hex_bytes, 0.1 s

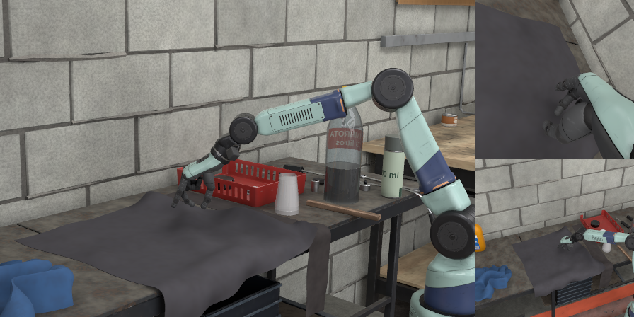R -97 534 1833, -4 100 9, -100 -4 -2, 39, tips 15 27 124, 21 104 125, 4 57 125, -10 40 66, -21 39 59. Camera 1524, 1 22 98, 100 -2 0

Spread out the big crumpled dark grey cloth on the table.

8418577D87FF81D83199A800800800800800800800800800800800800800800800
